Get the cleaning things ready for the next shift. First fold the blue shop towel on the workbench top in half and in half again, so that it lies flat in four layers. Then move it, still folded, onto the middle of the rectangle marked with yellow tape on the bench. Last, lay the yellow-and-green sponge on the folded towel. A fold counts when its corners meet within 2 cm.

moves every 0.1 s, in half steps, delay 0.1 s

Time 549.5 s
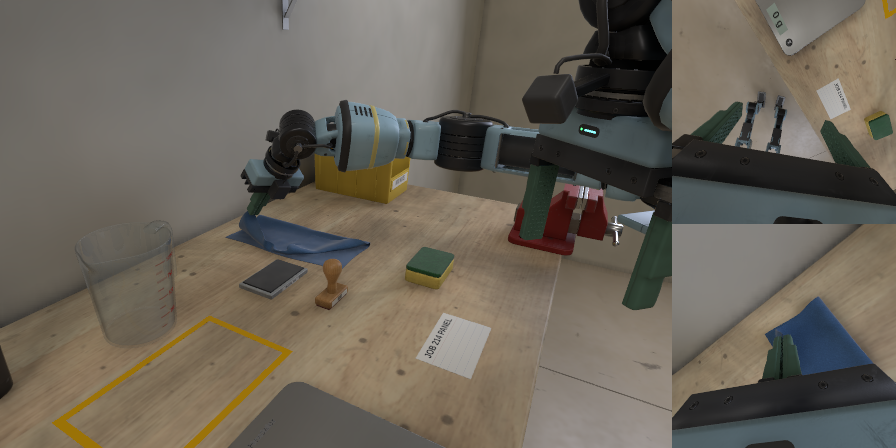C523 R456585468452583529575521563001e559542452 L551542334499600500475500597110e578521270

R482526496513490508500
R490514497
hold
hold
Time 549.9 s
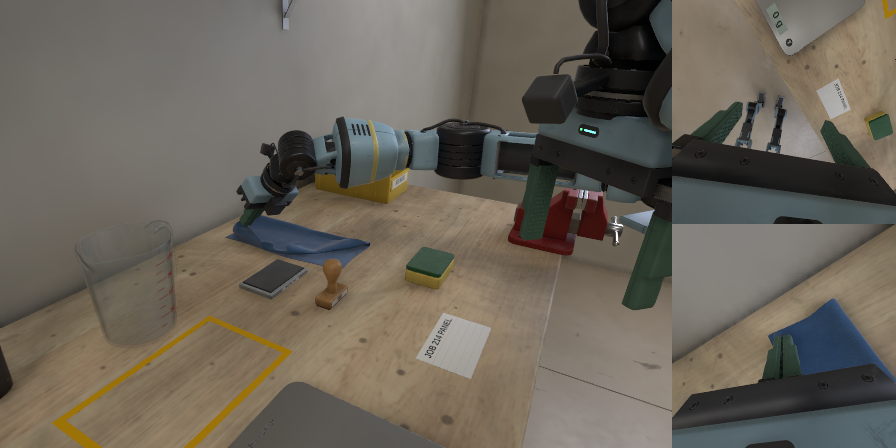C523 R451591467445577533568519570001e559545451 L551542333499600500475500597110e578521270

hold
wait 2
R493502498497504502500
R486506495494510505500
R480510490490512507500
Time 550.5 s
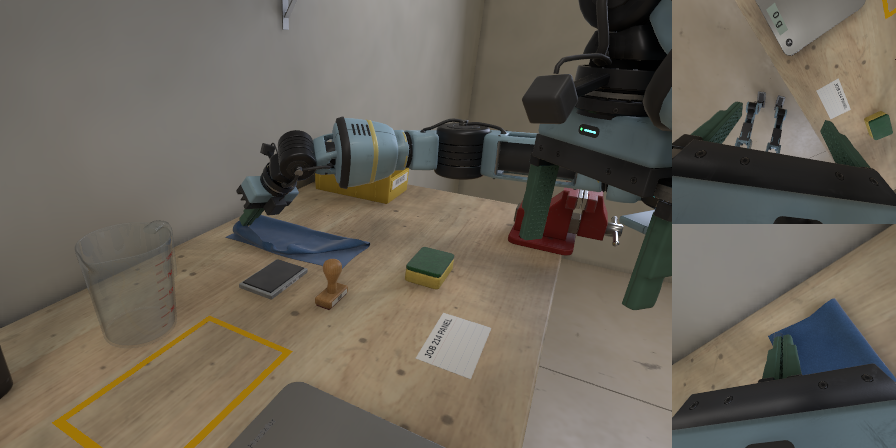C523 R451591467445577533569520569001e558545451 L551542334499600500475500597110e578521270

R479512488490512507500
R481516492495508506500
R484516495498504504500
R490510497
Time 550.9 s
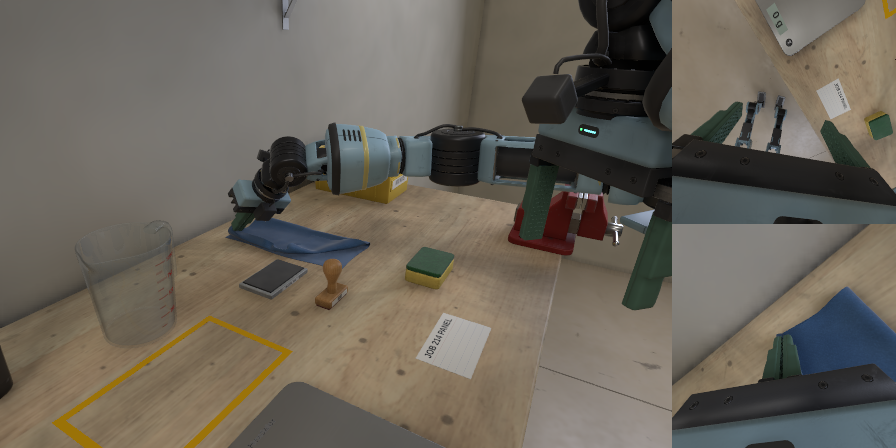C523 R447594465444576533573528562001e555547445 L551542333499600500475500597110e578521270

R496502498
hold
hold
hold
R510482503495502496500
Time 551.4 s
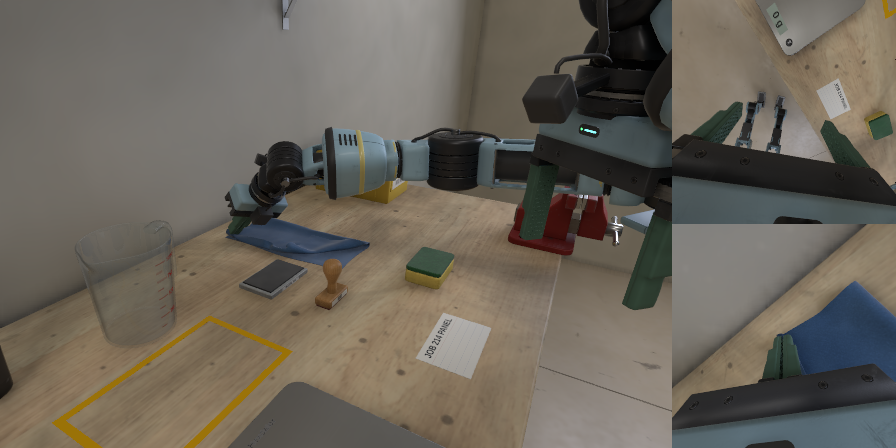C523 R445595464443576533574528562001e553548442 L551542334499600500475500597110e578521270

R521464504491504492500
R534454509488508487500
R546456511481512482500
R552462513477512480500
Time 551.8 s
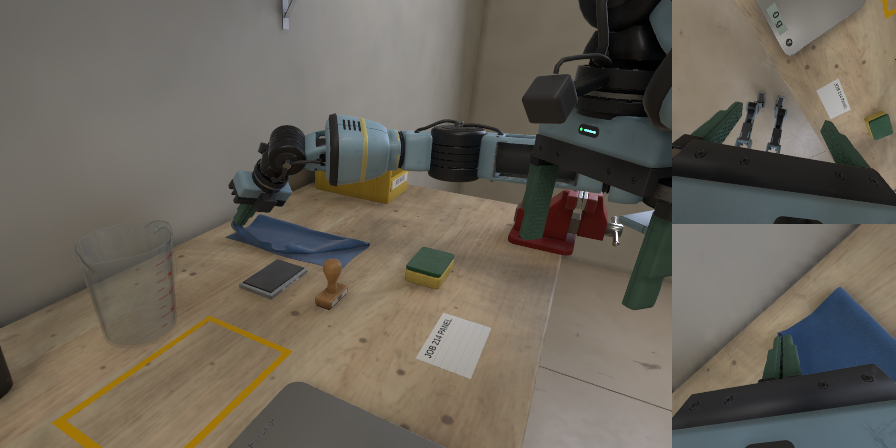C523 R450588465449581530577527557001e555544445 L551542334499600500475500597110e578521270

R555470514477512480500
R556486515479514478500
R557500512480514477500
R554518512482514479500
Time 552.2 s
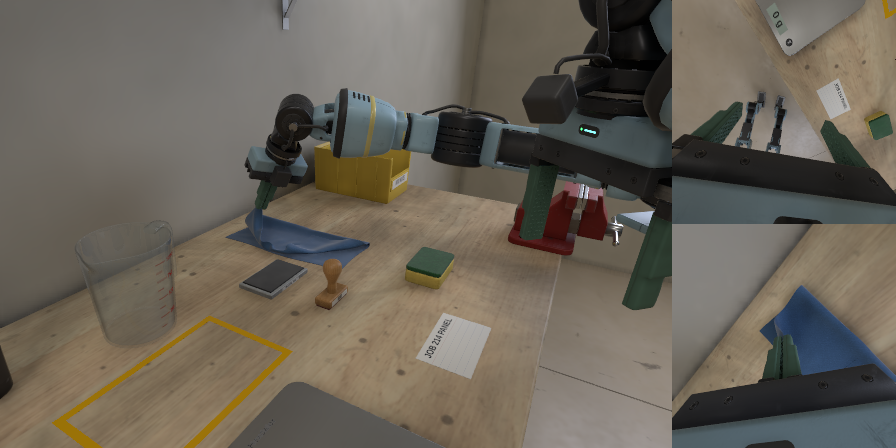C523 R461582468465591520586524545001e557539449 L551542334499600500475500597110e578521270

R548532511483514480500
R542540509486512485500
R533540508489510488500
R525538506491508492500
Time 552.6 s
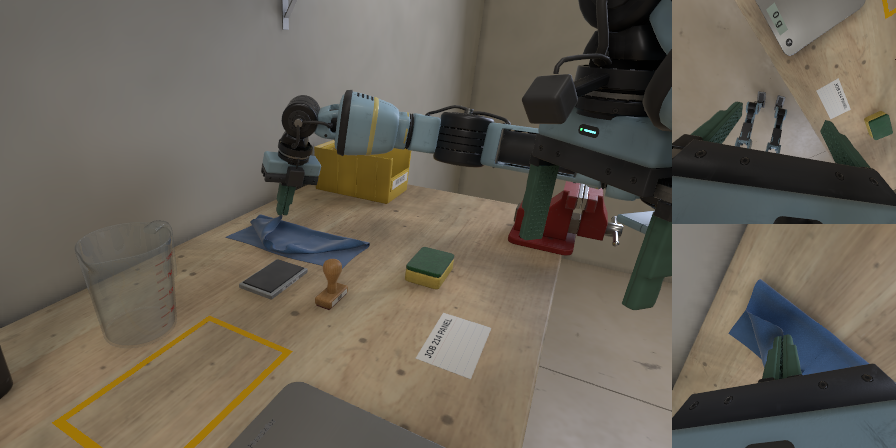C523 R472588471479597511593516534001e559541452 L551542334499600500475500597110e578521270

R517532502495506494513
R508518501
R503506500
hold
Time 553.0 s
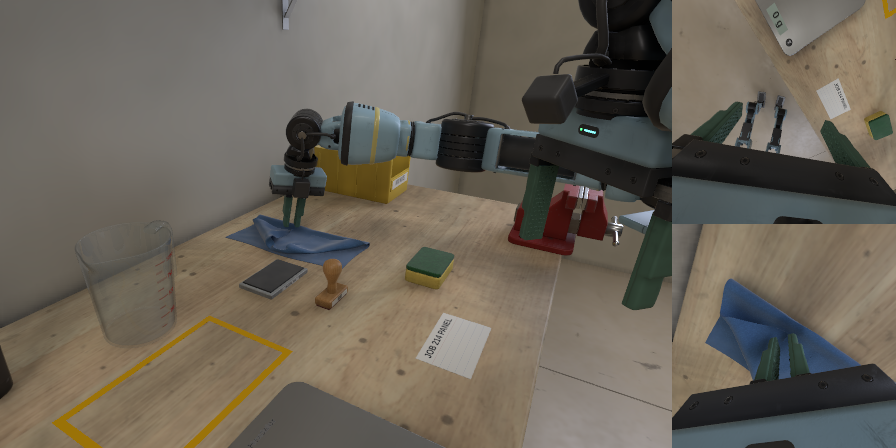C523 R476594471484598507595513529014e560543454 L551542334499600500475500597110e578521270

R500500500500500500512
hold
R500498500500500500504
R500496500
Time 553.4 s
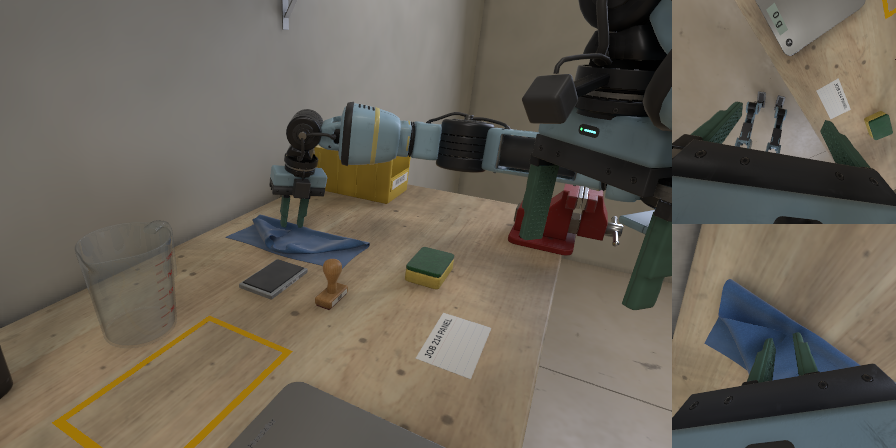C523 R476594472484598507595513529026e561543454 L551542334499600500475500597110e578521270

R500490500
R499474498
R499460496499496498500
R498464481500486497500
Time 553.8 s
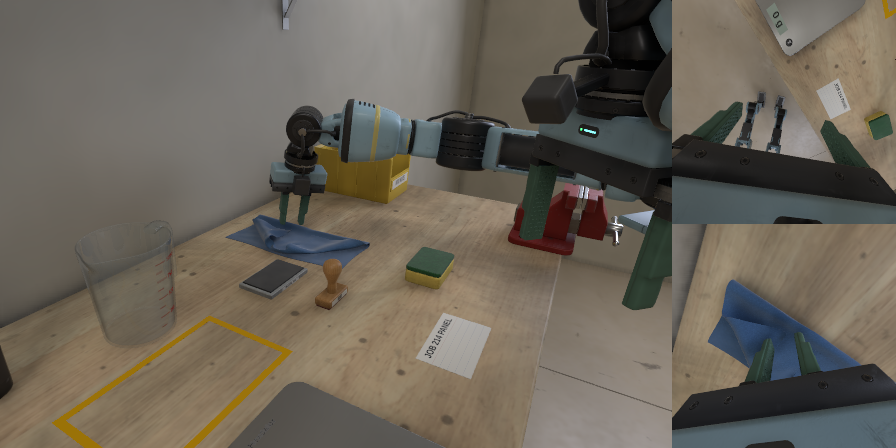C523 R476592471484598507595513529030e560542454 L551542334499600500475500597110e578521270

R496476465502474493503
R494488459501470492500
R493498458501468492500
R494502459501468492500
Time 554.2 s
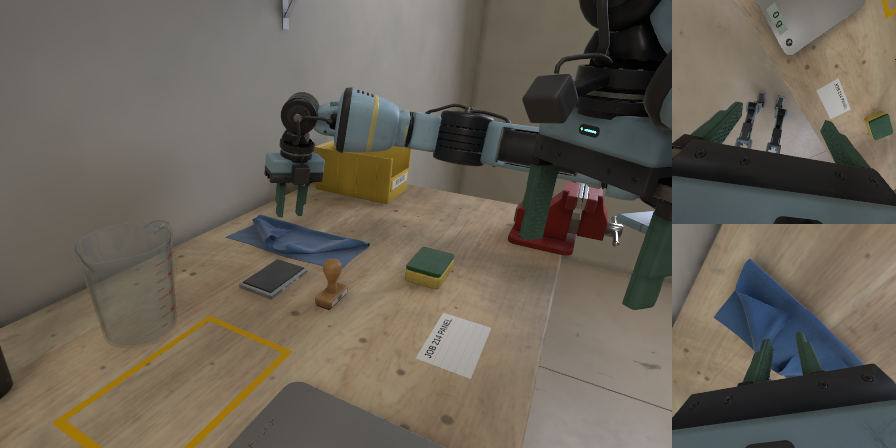C523 R475586465487599506589509544033e558539451 L551542334499600500475500597110e578521270

R496500458501468492500
R496500458501468492500
R495500456501468492503
R494500459502470493500
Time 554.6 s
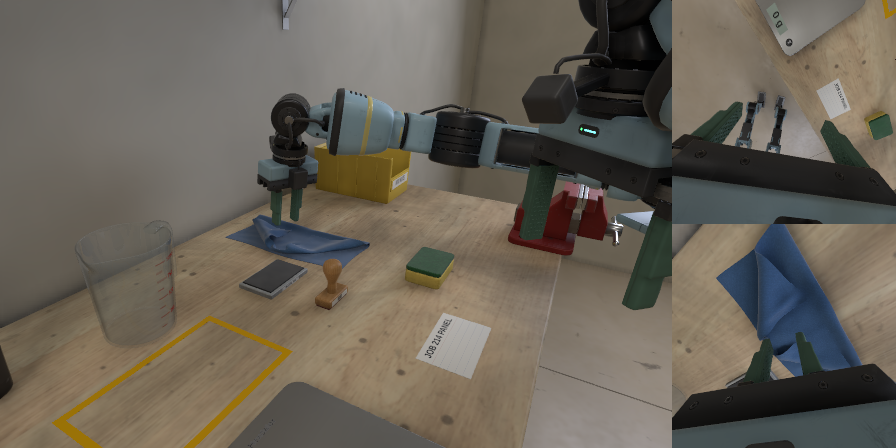C523 R474586456492600504576503565033e555539445 L551542334499600500475500597110e578521270

R495500464502472493500
R497502472501478494500
R497500480500484497500
R498500491500492497500
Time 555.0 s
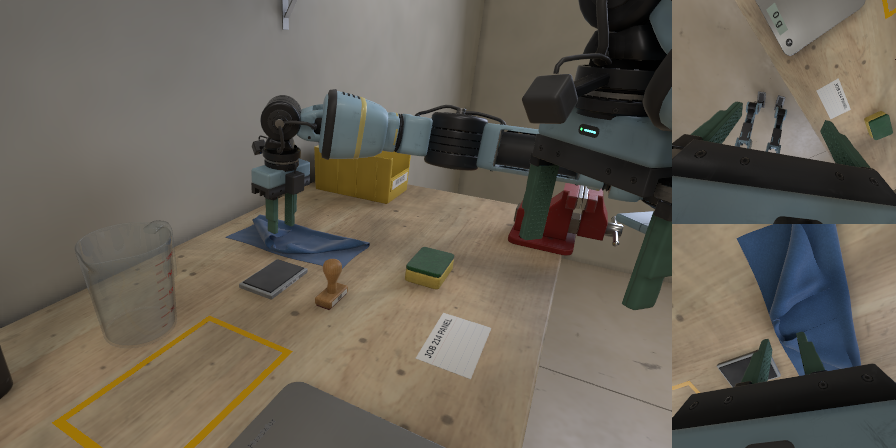C523 R473586448496600504561499579036e552538440 L551542333499600500475500597110e578521270

hold
hold
hold
R498518501501500502497
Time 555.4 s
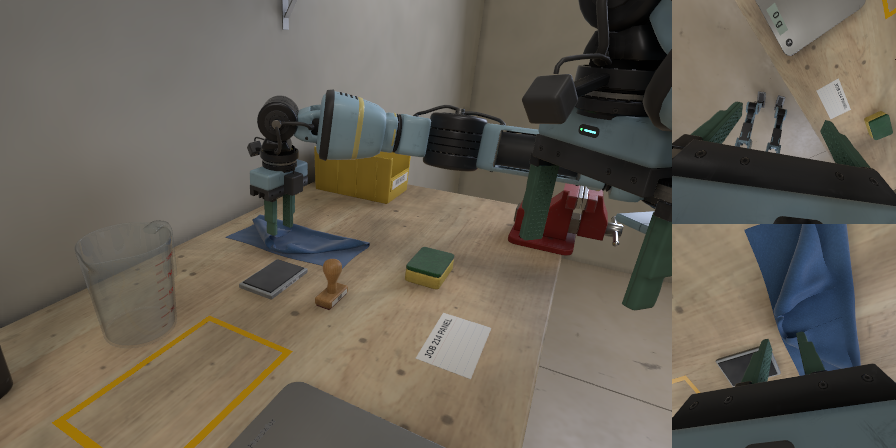C523 R473586447497600504558498582036e551538438 L551542333499600500475500597110e578521270

R494536502501500504500
R491542502502500506500
R493538500501500504500
R498530501
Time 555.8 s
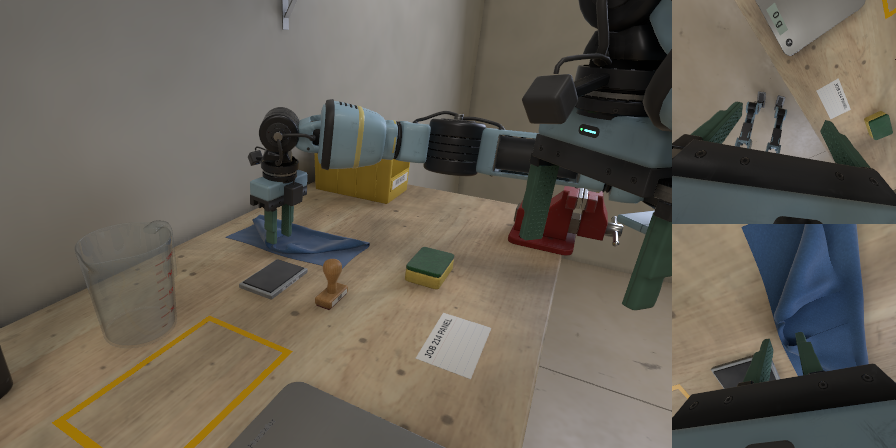C523 R472592447495600505558499582033e552541440 L551542334499600500475500597110e578521270

R500524500500500500492
R501514502
R501504502500500500492
R504500502
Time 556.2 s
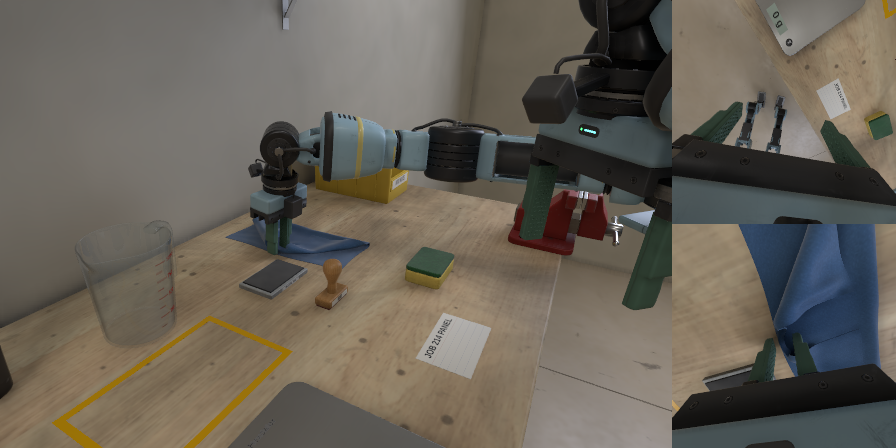C523 R472597447494600505558499581025e552544440 L551542334499600500475500597110e578521270

R504500502500500500493
R504500505
R502500503500500500495
R504500502500500500495
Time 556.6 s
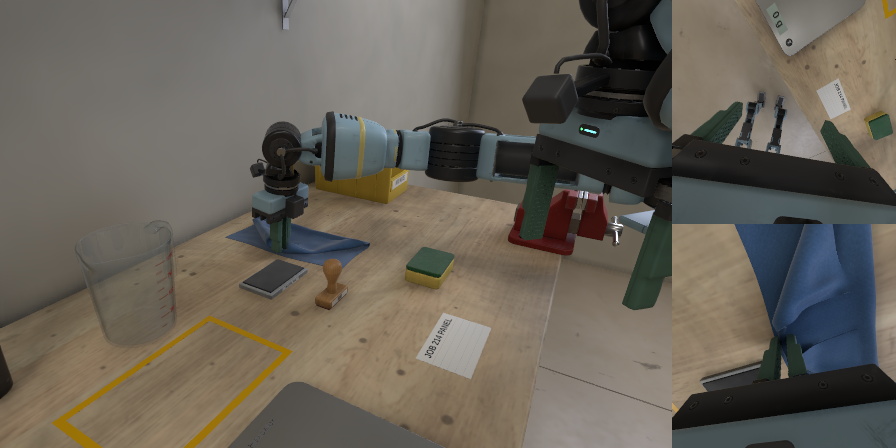C523 R472597448494600505558499581010e553544441 L551542334499600500475500597110e578521270

R504500502
hold
hold
hold
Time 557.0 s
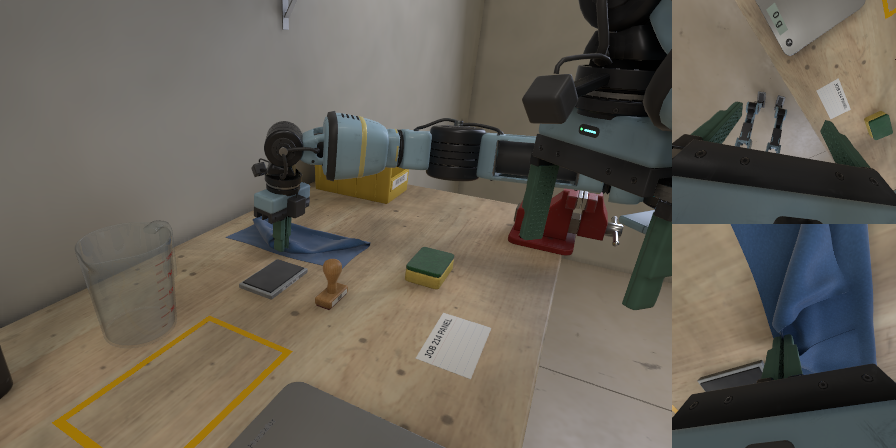C523 R473597448494600505558499581003e553544443 L551542333499600500475500597110e578521270

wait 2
R504484509
R510464517
R515448526
R518442534
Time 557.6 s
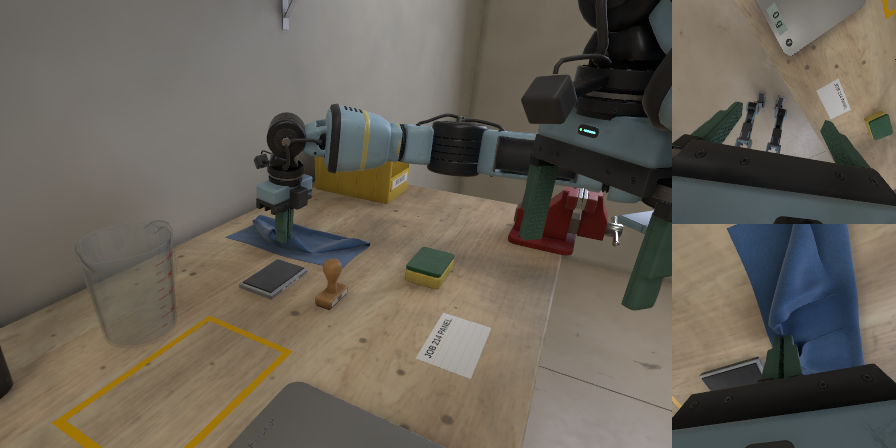C523 R474592451494600505558499582003e554543445 L551542334499600500475500597110e578521270

R523442540
R525444546
R527450552
R530460557
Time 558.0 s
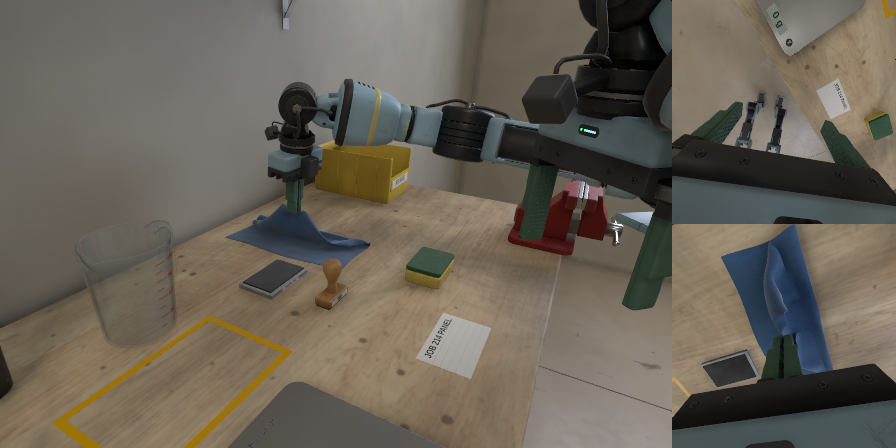C523 R479580460494600505558499582003e558537451 L551542334499600500475500597110e578521270

R534470562
R532478563
R533490560
R529498556
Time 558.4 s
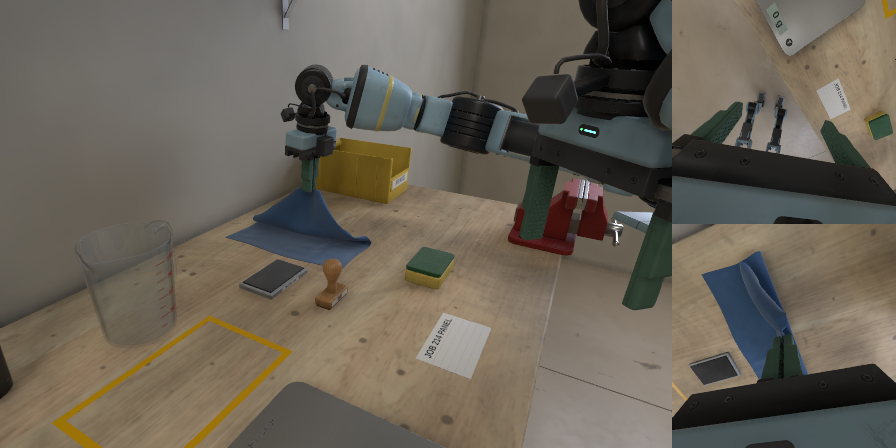C523 R487573474494600505558499582003e564535457 L551542334499600500475500597110e578521270

R526500548
R519500536
R500498500
R480496467
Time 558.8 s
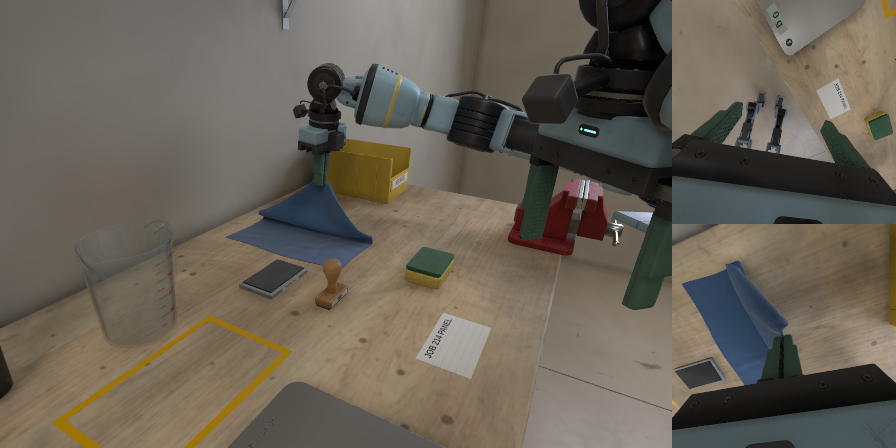C523 R491573483494600505558499581003e568535462 L551542334499600500475500597110e578521270

R469502446
R468514437
R469530438
R471542444e484510479
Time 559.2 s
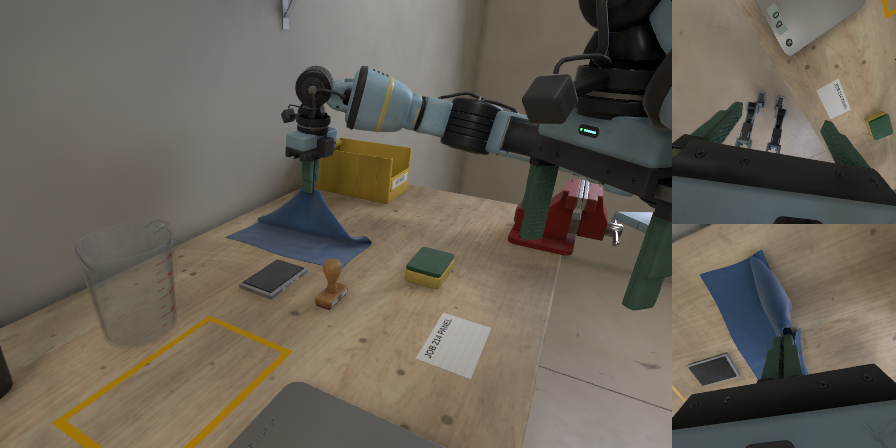C523 R485575471494600506558499582003e564535458 L551542334499600500475500597110e578521270

R474550452
R477548460
R483544468
R488534477
